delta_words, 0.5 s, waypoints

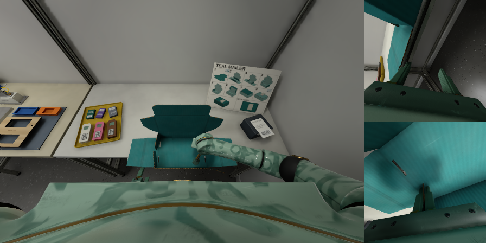R 112 668 265, 9 94 34, -96 -1 27, 2. L -206 733 129, -1 55 84, 19 82 -53, 70. Base. Head 0 57. Camera 1546, 0 84 54, 100 0 0

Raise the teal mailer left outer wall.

R right 1 down 10 near 2 tipnear 1 close 2 L right 5 up 18 away 23 tipaway 1 ccw 1 tipright 2 B500500500
